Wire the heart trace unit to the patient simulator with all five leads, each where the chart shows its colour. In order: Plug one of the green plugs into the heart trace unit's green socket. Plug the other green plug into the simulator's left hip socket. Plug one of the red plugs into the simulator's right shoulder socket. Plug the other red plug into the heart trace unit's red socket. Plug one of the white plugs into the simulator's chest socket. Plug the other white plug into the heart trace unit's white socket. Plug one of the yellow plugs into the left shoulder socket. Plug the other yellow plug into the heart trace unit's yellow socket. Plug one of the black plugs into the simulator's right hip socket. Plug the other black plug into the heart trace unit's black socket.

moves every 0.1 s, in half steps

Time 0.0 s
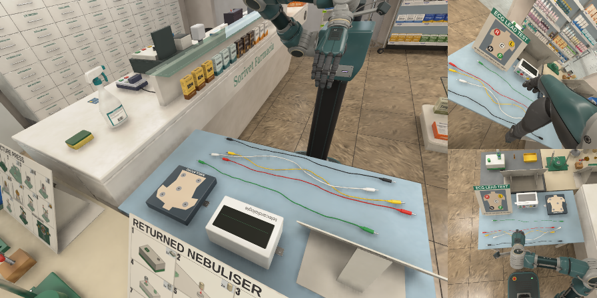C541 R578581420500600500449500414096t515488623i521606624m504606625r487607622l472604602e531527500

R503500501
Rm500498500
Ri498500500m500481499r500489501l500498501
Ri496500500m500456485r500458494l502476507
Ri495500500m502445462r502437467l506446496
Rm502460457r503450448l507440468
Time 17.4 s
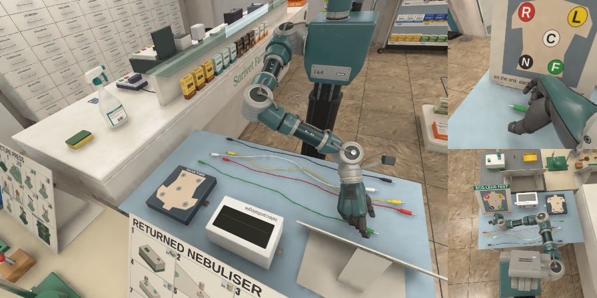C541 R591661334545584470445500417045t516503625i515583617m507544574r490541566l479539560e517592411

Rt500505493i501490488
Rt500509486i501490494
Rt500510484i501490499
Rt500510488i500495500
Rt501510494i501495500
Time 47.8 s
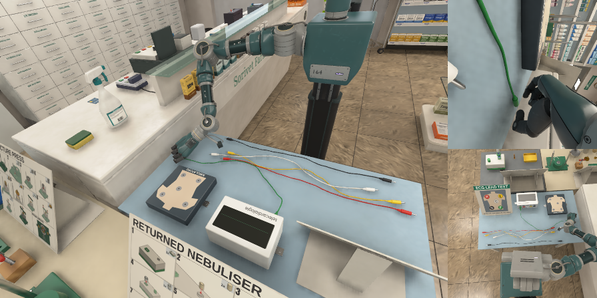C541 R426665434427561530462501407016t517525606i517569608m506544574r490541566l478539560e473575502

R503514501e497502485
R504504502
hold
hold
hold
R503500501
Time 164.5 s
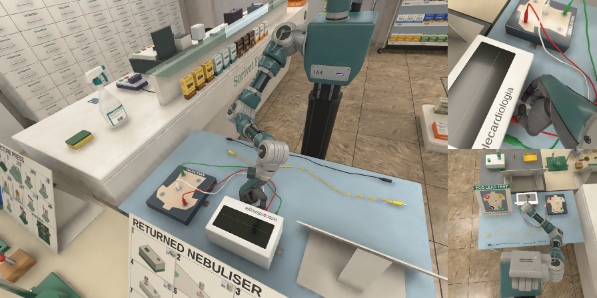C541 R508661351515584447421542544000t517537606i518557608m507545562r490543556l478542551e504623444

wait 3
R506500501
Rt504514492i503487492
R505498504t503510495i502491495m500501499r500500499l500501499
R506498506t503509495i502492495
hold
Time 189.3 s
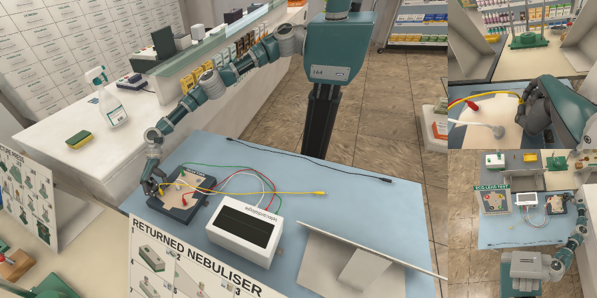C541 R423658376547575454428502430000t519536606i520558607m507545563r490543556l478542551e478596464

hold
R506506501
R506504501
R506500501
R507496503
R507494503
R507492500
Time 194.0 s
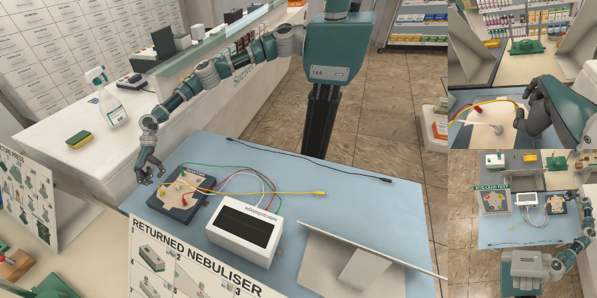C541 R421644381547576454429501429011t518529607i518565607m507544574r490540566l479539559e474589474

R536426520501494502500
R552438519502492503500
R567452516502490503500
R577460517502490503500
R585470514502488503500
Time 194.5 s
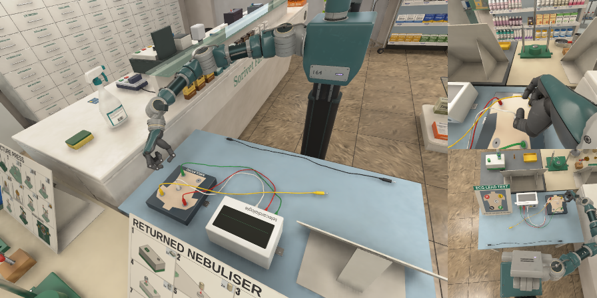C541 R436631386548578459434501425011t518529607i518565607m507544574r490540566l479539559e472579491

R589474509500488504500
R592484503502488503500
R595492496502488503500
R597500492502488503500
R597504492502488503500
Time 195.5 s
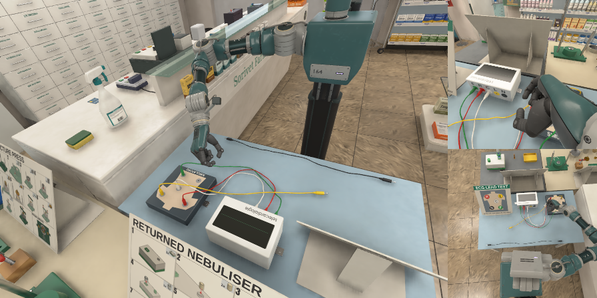C541 R482631384549582471451499413011t518529607i518565607m507544574r490540566l479539559e473574500

R598508490503488505500
R597506488502488506500
R595504489500488504500
R595504489500488504500
R595504489502488503500e495508463
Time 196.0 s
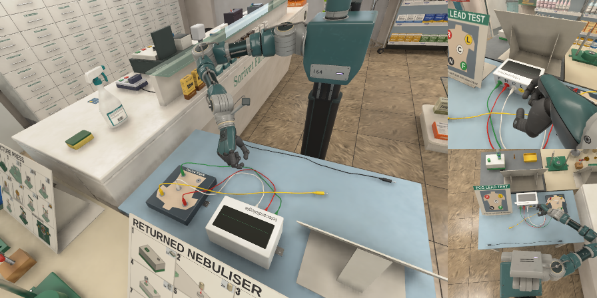C541 R506633381548585478460498408011t518529607i518565607m507544574r490540566l479539559e472577494

R597510488503488505500
R595516489503488505500
R592524488500490504500
R590532488500490504500
R588538489502490503500
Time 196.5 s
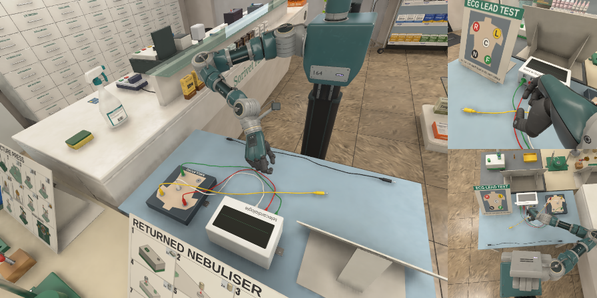C541 R528639377547587484469498405011t518529607i518565607m507544574r490540566l479539559e472583481

R585540488502490503500
R585542488502490503500
R587542487500490504500e521540439
R586542485500490504500
R586540485500490504500
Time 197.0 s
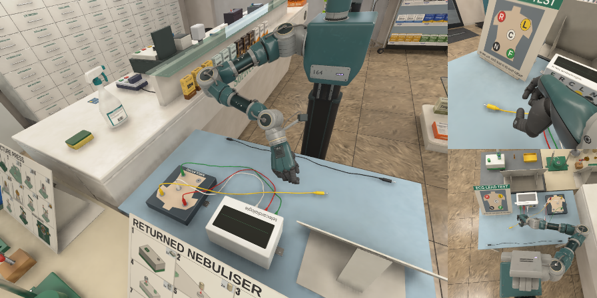C541 R549650374545589489478499402011t518529607i518565607m507544574r490540566l479539559e476593465

R584542487502490506500
R581544486500490504500
R577550486501492502500
R568554487501496502500e541546457
R544552491
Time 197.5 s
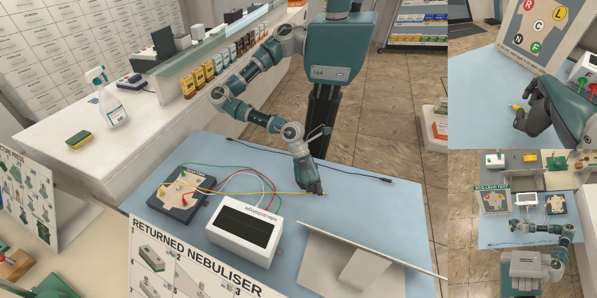C541 R568662370543590493485500401011t518529607i518565607m507544574r490540566l479539559e486606451

R517544496
R500526500
hold
hold
R503500501
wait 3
R502500499
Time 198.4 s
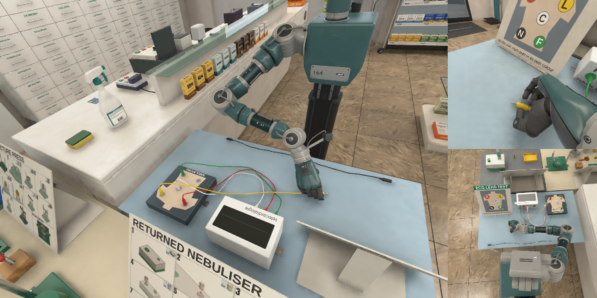C541 R568667370543590493484500401011t518529607i518565607m507544574r490540566l479539559e489610451

hold
R500500500
hold
hold
hold
R503502501
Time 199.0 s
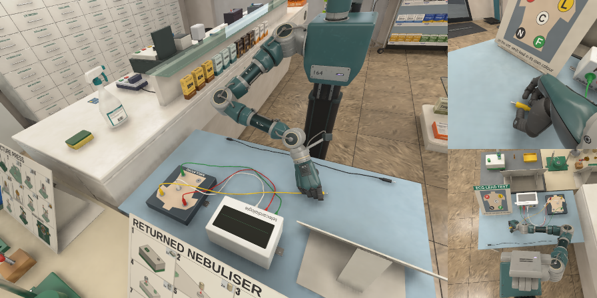C541 R568667370543590493484500401011t518529607i518565607m507544574r490540566l479539559e489610451

R503508501
R503512501
R502512503
R502508503
R501504502
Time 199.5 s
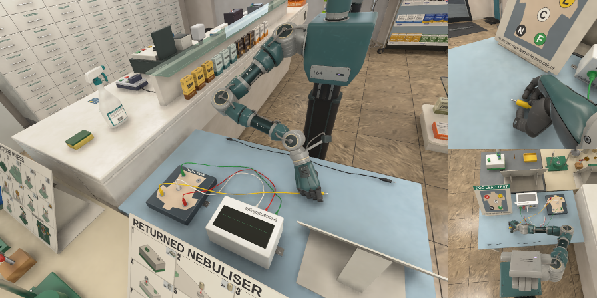C541 R568669370543590493484500401011t518529607i518565607m507544574r490540566l479539559e489611452

R502502499
R502502499
R503502501
hold
R504502502
hold
R503504501
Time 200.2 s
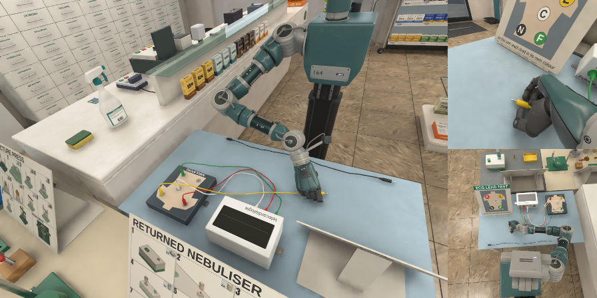C541 R568670370543590493484500401010t518529606i518565607m507544574r490540566l479539559e489611452

Rt499499500
R503500501
hold
Rt499499501
hold
Rt500499501
hold
Rt500500501i500499501
Rt500502500i500498500
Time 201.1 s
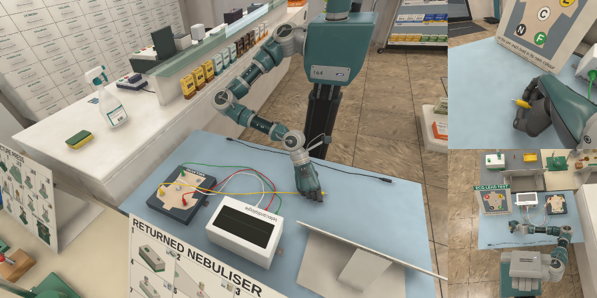C541 R568670370543590493484500401010t517529606i518565608m507544574r490540566l479539559e489611452

Rt500505498i500495498m500500498r500500498l500501498
R503502501t501508497i501493497m500500497r500500497l500500497
Rt501509497i501492497m500500497r500500497
Rt501507498i501494498m500500497r500500497l501500498
Ri501495498m500500497r500500497l501501498
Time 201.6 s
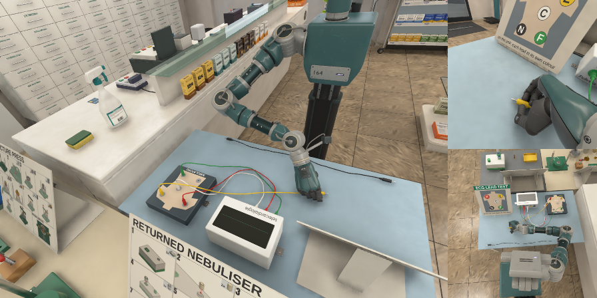C541 R568670370543590493484500401000t518536604i519559606m507544570r490540562l479539556e490611452

Rt500506498i501494498m500500497l501501498
Rm500500497r500500497l500500498
Rt500507497i501493497m500500497l500500498
Ri501492497m500500497r500501497l500500498
Rm500500497l500501498
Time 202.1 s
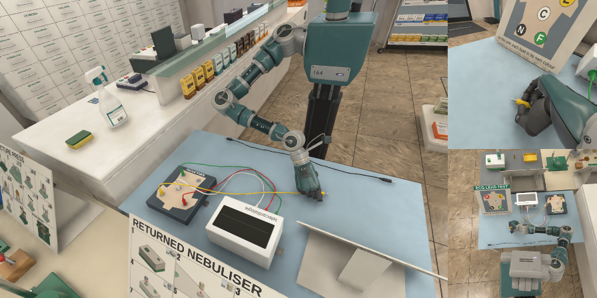C541 R568670370543590493484500401000t518537605i518558607m507544565r490541558l479540552e490611452

Rm500501498
Rt500507497r499501499
Rt501511495i502490494l500501499
R503498501t501513493i503487493r500501499
R503494501t501514492i503486492r500501499
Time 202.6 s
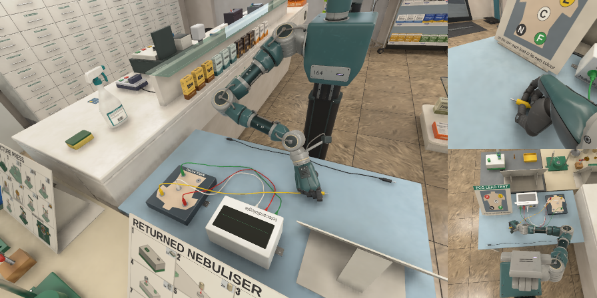C541 R568670370543590493484500401000t518537605i518558607m507545563r490542556l478541551e490611452

R503488501r500501499
R504482502t501511494i502489493m500501499
R501480502t500506497i501493496r500501499
R501480502i501494497
R500480500
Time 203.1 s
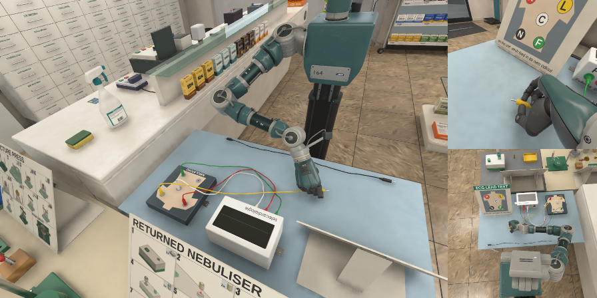C541 R568665370543590493484500401000t518537605i518558607m507546562r490543555l478542551e489610452

R498478501
R494472502
R493468504i502493496
R491468504
R493474504t501507497i501492496
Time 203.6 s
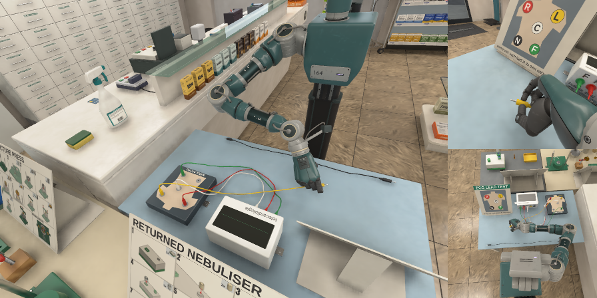C541 R566658371543590493484500401000t518537605i519558608m507546562r490543555l478542551e486606452

R495486503i501492495
hold
Rt501508496
Ri501491495
Rt501509495i501490494
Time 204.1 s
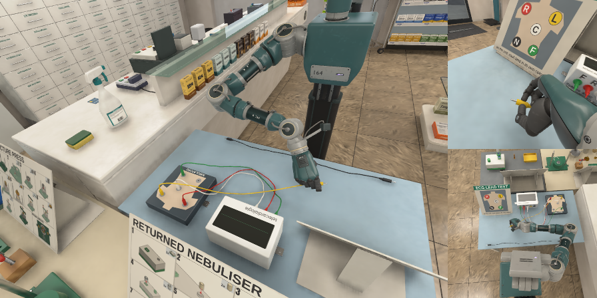C541 R565657371543590493484500401000t518537605i518558607m507546562r490543555l478542551e485605453

R501498502502504499500t501510495
R496496505501510497500i502489494
R489494509502520496500e498506515
R485494514504528495500
R484492512505532492500
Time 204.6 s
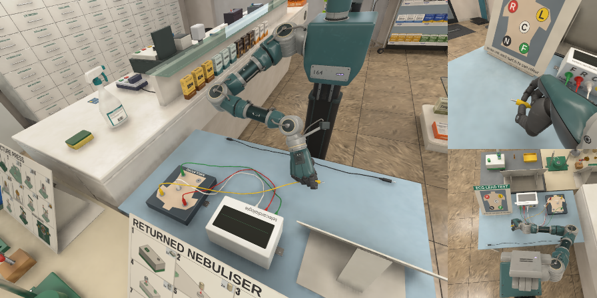C541 R563656373545589488469503405000t518537606i518557608m507546562r490543555l478542551e485606455

R484492512505534492500
R483492511505534492500
R484492512505534492500
R484492512506534494500e502510511
R483492514506532494500
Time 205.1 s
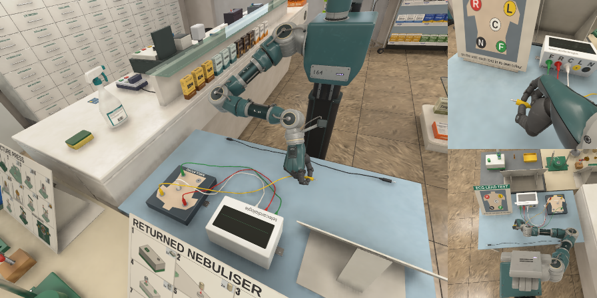C541 R558654375546586478443509418000t518537606i518557608m507546562r490543555l478542551e486611460

R483492514505532492500
R481492512505534492500
R483492514506534494500
R484492512506532494500t502511494i503489492e504508502
R483492511505532492500
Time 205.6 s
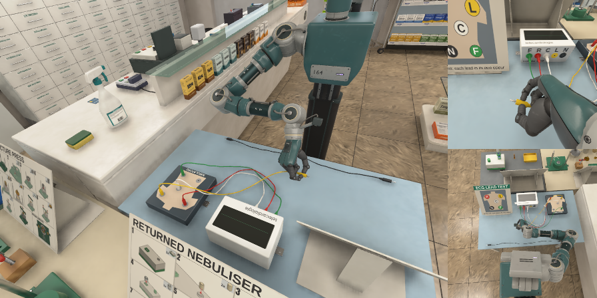C541 R553652378544584469423517438000t518537606i524557608m507546562r490543555l478542551e487614462

R481492512505532492500i500488492
R479494511506534494500i495490493
R476496511506534494500
R470496509505532492500t504512493e500502507
R465498513505532492500t504511494i496491494
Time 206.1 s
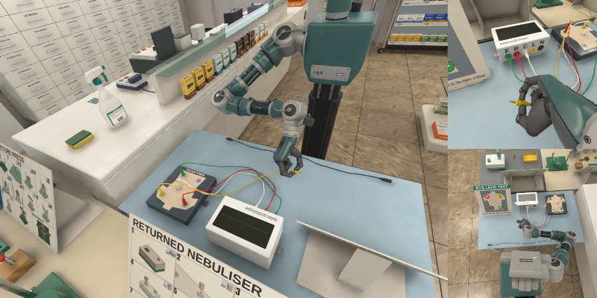C541 R545650381539583460410525464000t517537606i524556607m507546562r490543555l478542551e489616463

R460498511506534494500t504507496i496493496
R460500509506534494500i497493496
R460500509506532494500i500494496
R460500509505532492500
R460498509503534493500e495496510
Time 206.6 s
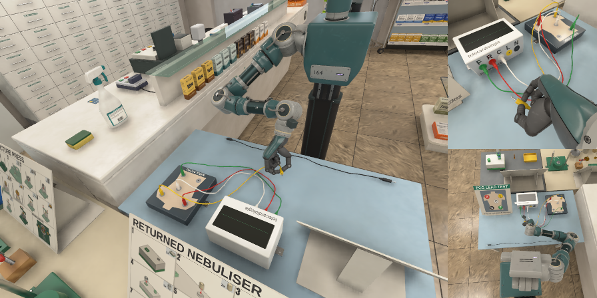C541 R534650383532582453406532492000t519536606i519557607m507546562r490543555l478542551e488617466

R462498510506534494500t501509496i501493496
R463498509506532494500i501492496
R464500511505532492500
R464502507505534492500t501510495
R462504500505534492500i502491495
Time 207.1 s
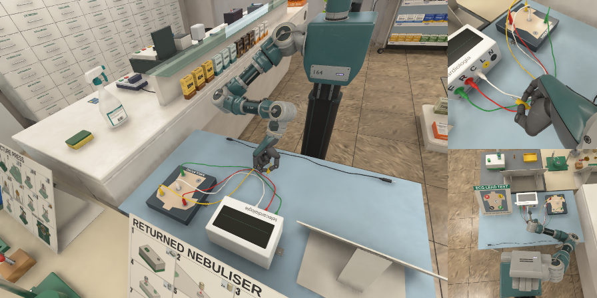C541 R524651385523582448410538521000t519537606i518558607m507546562r490543555l478542551e488617468

R464508488504530495500
R463514476504524495500t501511495i502490495
R465520463502522496500t502511494e505502478
R464524454502520496500i502489494
R465526449502520496500
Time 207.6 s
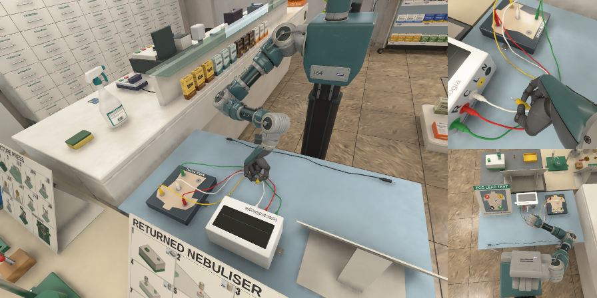C541 R514656376516583447418541540000t519537606i520557607m507546562r490543555l478542551e490618464

R465524446502518496500t501512493i502488493
R468522442502514499500t501514492i501487492
R468518442t502516490i502485490e510494460
R474514452500502500500t502517490i501484489
R480508465
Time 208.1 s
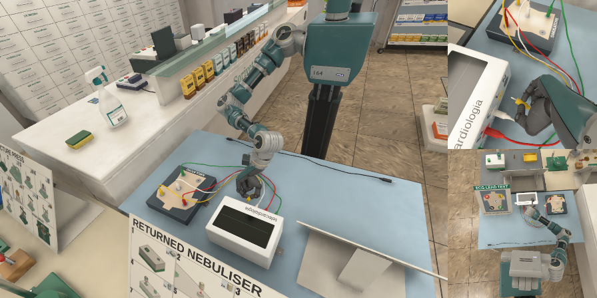C541 R505661363513584447423542547000t519537606i519557607m507546562r490543555l478542551e493618454

R493502481i503485490
hold
hold
hold
hold
R500500500500498500500
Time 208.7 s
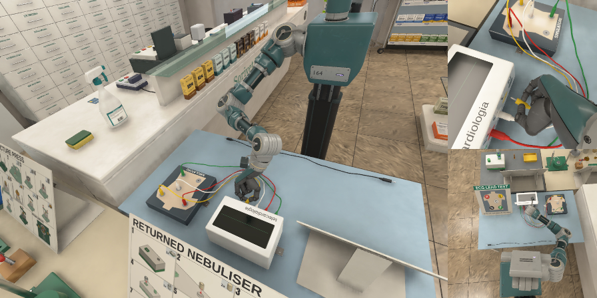C541 R504661361513583446423542547000t519537606i519558607m507546562r490543555l478542551e494618453

R499500498502494499500
R498500497504490500500
R498498497504486500500
R500500496506484498500
R497500495505486497500
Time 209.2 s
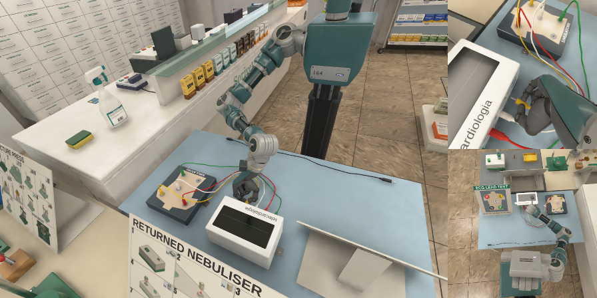C541 R504661360519585451418541541000t519537606i519558607m507546562r490543555l478542551e493617452

R500500496503488498500
R499498498502492499500
hold
R502498499500498500500
hold
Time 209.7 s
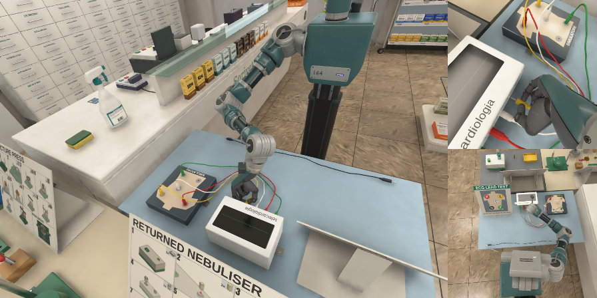C541 R503661360523586453417542537000t519537606i519558607m507546562r490543555l478542551e492616452

hold
hold
Rt502517489i503483489
R502500499
R501500497t502518489
hold
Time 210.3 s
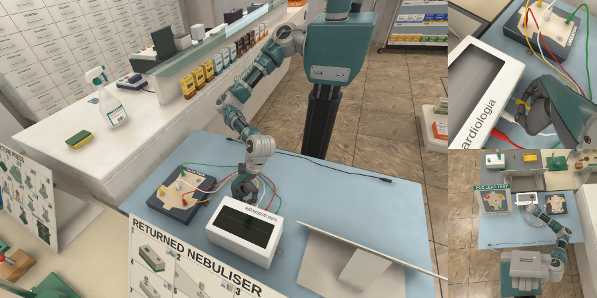C541 R503661359523586454417542537000t519537606i518557608m507546562r490543555l478542551e493616452

R501498497t502514492i503486492
R500500496t501509495i502490494m500500499l500501500
R500500496t501507496i502492495
R500498496m500499500
R500498496t501508496m500500501
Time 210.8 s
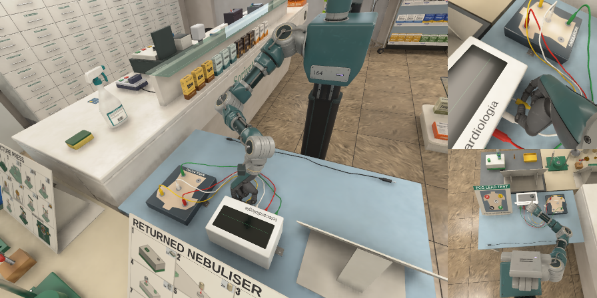C541 R502661358523586454417542537000t519537606i519557608m507545562r490543555l478542550e493616451

R500498496
R500496496t501510495i501490494l500499500
R498496494t502512494i502489493
R500498493t502514492i502487492
Rt502515491i502485490
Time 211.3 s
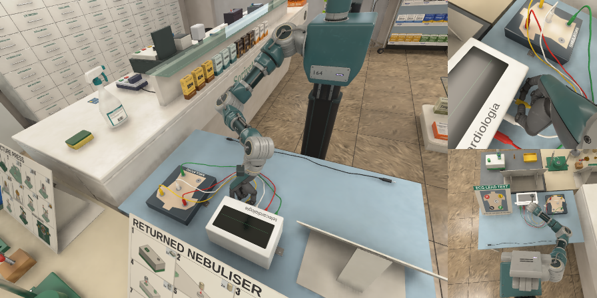C541 R502661358523586454417542537000t519537606i523558608m507545563r490543555l478542550e493616451

R503496493t502517489i499482487
R501498494t503517489i500481486
R502500496i503482487
R501498494
hold
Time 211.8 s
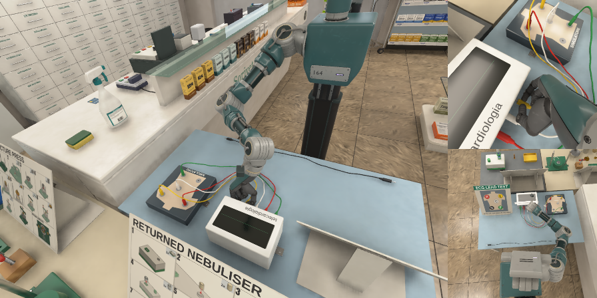C541 R502661357523586454417542537000t517538605i518558608m507545563r490543555l478542550e493615450

R500500493
hold
R499498491
hold
R500498488
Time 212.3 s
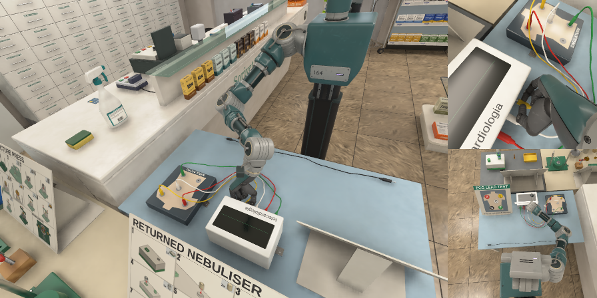C541 R502661357523586454417542537000t516538605i518558607m507545563r490543555l478542550e493615449

R500500488
R498500489
R497498488t506517490i504483488
hold
R496498486
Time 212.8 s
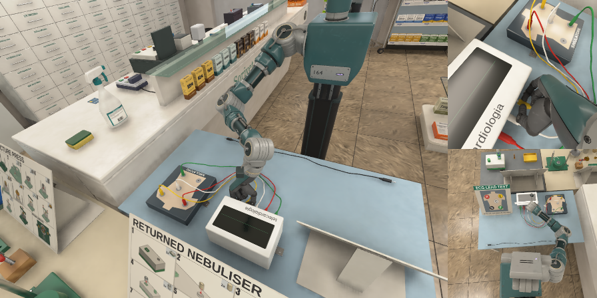C541 R501661356523586454417542537000t516538605i518557607m507545563r490543555l478542550e494615449

hold
R502500499500500500500t504517490i504483490
hold
hold
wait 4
R502500496t504519488i504482488
